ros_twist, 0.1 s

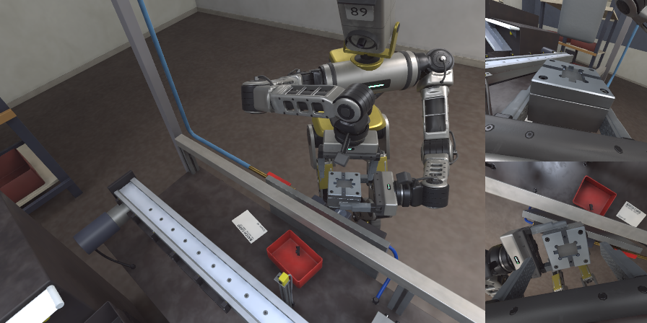R 475 -183 387, 0 1 -100, -25 -97 -1, 101. L 465 -176 296, -24 -97 -9, -97 24 0, 80. Camera 962 -363 967, -70 -9 -71, 4 99 -16

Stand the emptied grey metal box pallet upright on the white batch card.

right_twist: {linear: {x: -0.006, y: -0.002, z: -0.037}, angular: {x: 0.00, y: 0.00, z: 0.00}}
right_gripper: {position: 0.101}
left_twist: {linear: {x: 0.000, y: 0.000, z: 0.000}, angular: {x: 0.00, y: 0.00, z: 0.00}}
left_gripper: {position: 0.070}
